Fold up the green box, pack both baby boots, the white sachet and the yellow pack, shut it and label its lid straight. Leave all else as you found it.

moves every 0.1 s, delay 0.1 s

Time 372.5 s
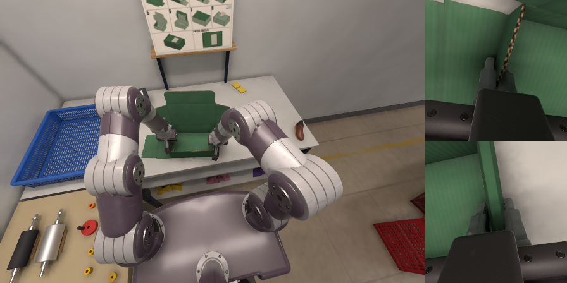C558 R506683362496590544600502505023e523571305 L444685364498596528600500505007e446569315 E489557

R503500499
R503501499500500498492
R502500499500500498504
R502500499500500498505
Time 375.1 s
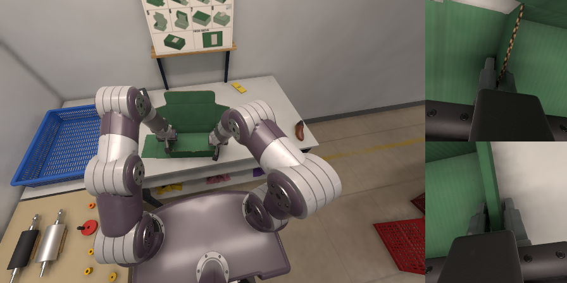C558 R507684362498590544600500505024e523572305 L444685364498596528600500505007e446569315 E489557

R501503499500500499476
R501500499
R502499499
R501498500
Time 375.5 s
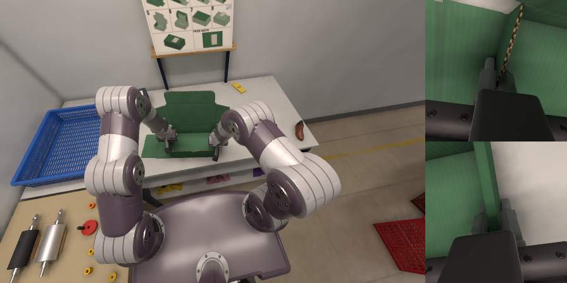C558 R507685362498590543600500505015e523573305 L444685364498596527600500505007e446569315 E489557

hold
R499498500
hold
hold
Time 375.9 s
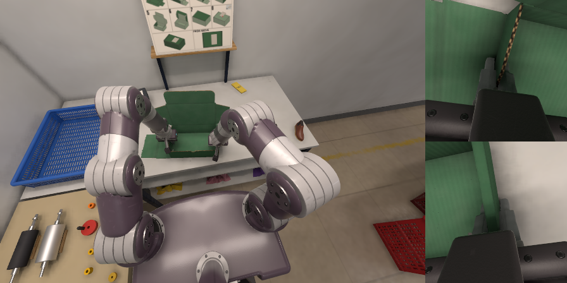C558 R507685362499590543600499505013e523572305 L444685364498596528600500505007e446569315 E489557

R500498500501500500507
R501499499502500501500
R501502499
R501505499
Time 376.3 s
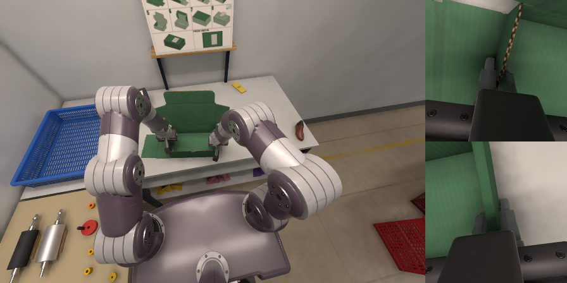C558 R507685362498590544600500505014e523573305 L444685364498596528600500505007e446569315 E489557

R500508499
R500510499
hold
R501509499
